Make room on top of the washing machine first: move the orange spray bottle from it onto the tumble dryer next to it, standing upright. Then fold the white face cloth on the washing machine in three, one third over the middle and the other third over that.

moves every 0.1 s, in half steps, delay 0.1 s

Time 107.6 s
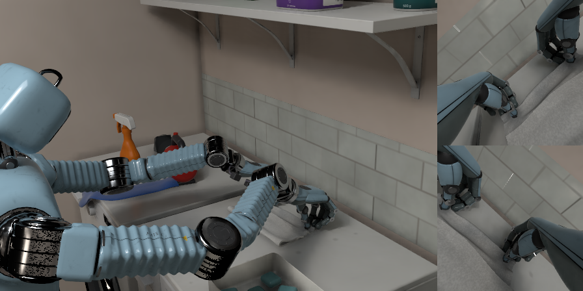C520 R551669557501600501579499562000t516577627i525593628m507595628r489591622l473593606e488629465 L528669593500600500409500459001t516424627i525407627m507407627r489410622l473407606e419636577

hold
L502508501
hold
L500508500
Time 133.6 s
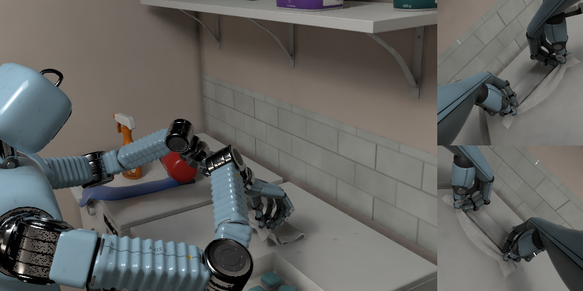C520 R519657541489599491576514563000t516579626i525593627m506594628r489590623l472593606e493632449 L501658576487599496405486471000t516420626i525407627m507405627r489410622l472407606e402634587

R513494505496498505500 L513494505498502506500
R514496508496498505500 L515496507498502506500
R515498510495500503500 L517498508499500507500
R518502509493500505500 L519500508499500507500
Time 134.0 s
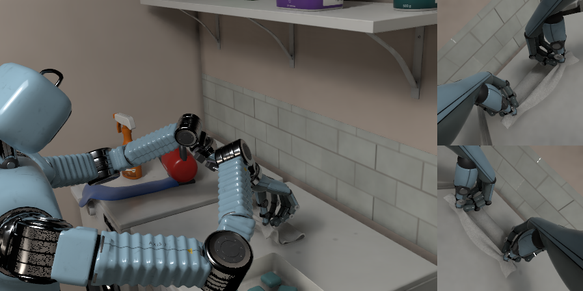C520 R522656542485598488575519563000t516579626i525593627m506594628r489590623l472593606e493629452 L504657577481598495406480473000t516420626i525407627m507405627r489410622l472407606e407632586

R520506510495498506500 L521504509498502506500
R520508513495498506500 L520508510498502506500
R519508512496500505500 L518510509499500507500
R515510510496500505500 L515508510499500507500
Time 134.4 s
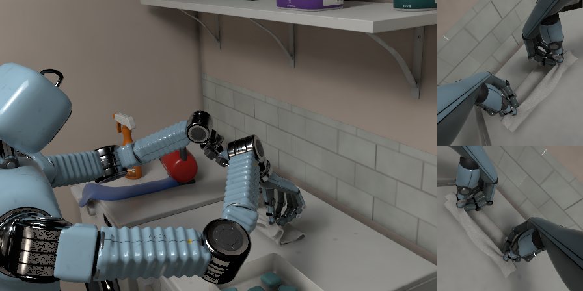C520 R526658545481597483573526563000t516579626i525593627m506594628r489590623l472593606e492626457 L508658579475597494407475474000t516420626i525407627m507405627r489410622l472407606e413629583

R515508507498500503500 L515508507499500504500
R513508505496500502500 L512510507499500504500
R511510506 L509510507
R509512505499500502500 L508512506500500503500
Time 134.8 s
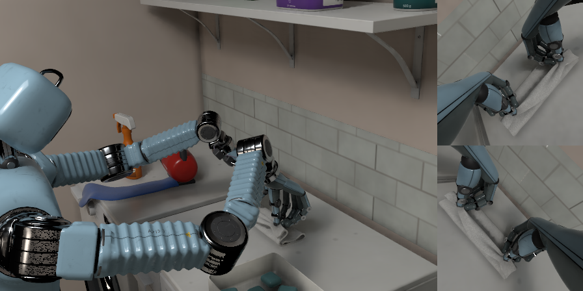C520 R529660547478595480572530562000t516579626i525593627m506594628r489590623l472593606e491624461 L511660581471595492408470475000t516420626i525407627m507405627r489410622l472407606e418628581

R508512503 L506512505
R506510502 L505508504
L502504501500500500500
hold
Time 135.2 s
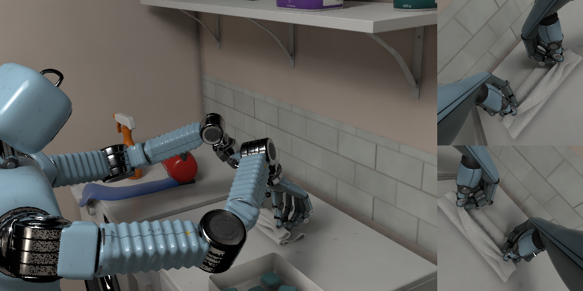C520 R531662547477595480572531562000t516579626i525593627m506594628r489590623l472593606e491624463 L513663582470595492408469475000t516420626i525407627m507405627r489410622l472407606e419628580

R501500498500500500500
hold
hold
R502498501 L502500501
